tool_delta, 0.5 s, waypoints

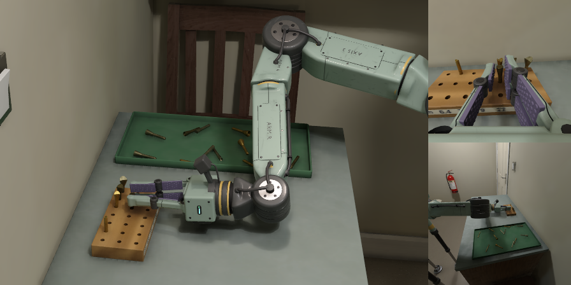R -111 736 1108, -99 11 13, 14 4 99, 15. Base. Camera 790, 2 49 87, 100 -4 0

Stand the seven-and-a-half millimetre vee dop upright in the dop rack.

R520500477 B500500500
